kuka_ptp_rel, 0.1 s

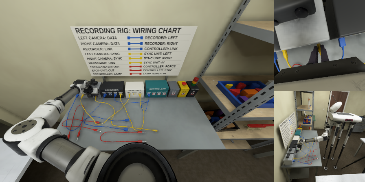R joints -77 91 105 80 -93 -53 -3, 789 366 65, 38 0 -92, 1 -100 0, 10. Torso joints 681. Base. Head 0 46. Camera 248 0 675, 70 0 -71, 0 -100 0

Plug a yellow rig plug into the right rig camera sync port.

GRIP(0.1)
